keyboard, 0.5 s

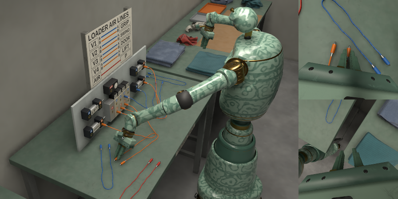R 397 1009 2135, -20 98 -7, -32 0 95, 26. L -151 1218 1236, -38 82 -43, -75 0 66, 10. Base. Camera 1234, 1 57 82, 100 -1 0

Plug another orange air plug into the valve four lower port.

L> d14 r95 w28 e4 x4
